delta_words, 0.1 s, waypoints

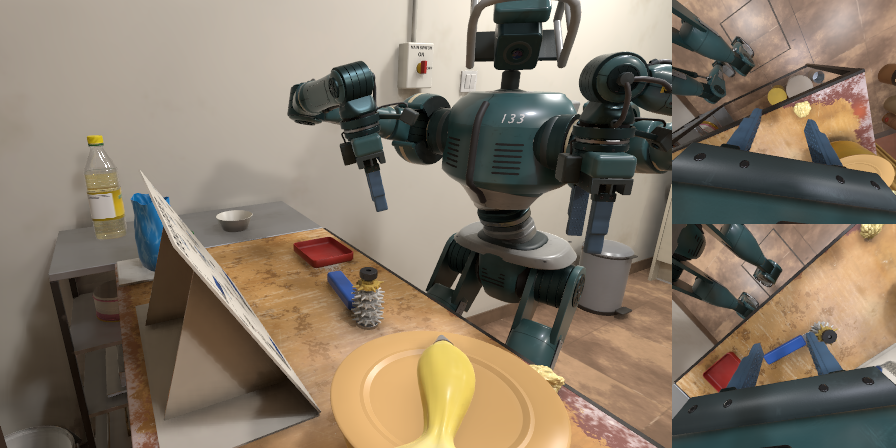R 77 208 764, 25 97 0, 2 0 -100, 60. L 347 209 570, 1 100 0, -17 0 -99, 60. Base. Camera 414, 0 32 95, 100 0 0

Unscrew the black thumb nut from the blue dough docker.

R left 16 down 31 away 14 tipnear 1 cw 17 tipright 6 L left 56 up 1 away 15 cw 22 B500500500
